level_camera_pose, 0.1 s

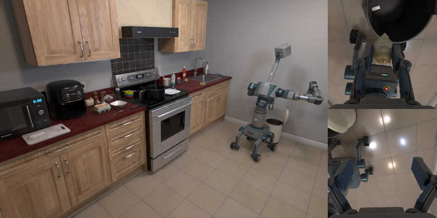R 1971 823 2485, 0 100 0, 58 0 -82, 96. L 1689 1092 2833, 5 100 -5, 72 -7 -69, 32. Base. Camera 1649, 0 36 93, 100 0 0
R993706871500600500558500418096 L922773958505600495572493431032 B500500500

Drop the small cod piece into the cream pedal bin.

L925781957507600495575491435031
